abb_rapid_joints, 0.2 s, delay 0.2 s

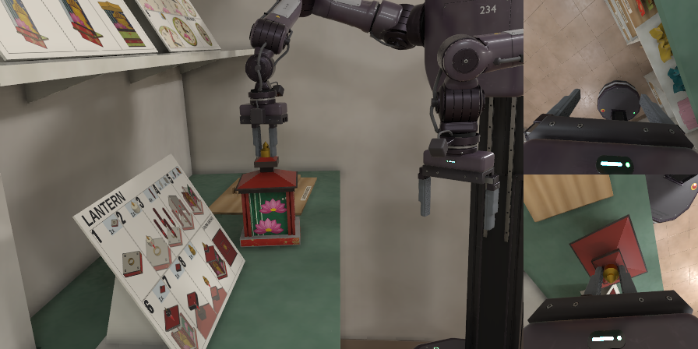R joints -54 129 38 95 -65 19 105, 502 -355 227, 0 0 -100, -40 92 0, 29. L joints 83 33 -92 89 -84 -6 145, 503 144 160, 0 0 -100, 0 -100 0, 110. Torso joints 831. Base. Camera 1336 541 479, -65 -72 -25, -73 68 -7
T_ROB_R: MoveAbsJ [-54.5,129.1,38.1,95.0,-65.1,19.1,105.1], vmax, fine, tool0;
T_ROB_R: g_MoveTo 28.8;
T_ROB_L: MoveAbsJ [83.0,33.2,-92.4,88.8,-83.6,-5.8,145.4], vmax, fine, tool0;
T_ROB_L: g_MoveTo 110.0;
Set_torso [831.1];
Set_base [0.0,0.0,0.0];

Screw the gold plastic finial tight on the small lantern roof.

T_ROB_R: MoveAbsJ [-54.0,129.2,38.2,95.2,-65.6,19.2,105.6], vmax, fine, tool0;
T_ROB_R: g_MoveTo 44.6;
T_ROB_L: MoveAbsJ [83.0,33.3,-92.4,88.9,-83.6,-5.8,145.4], vmax, fine, tool0;
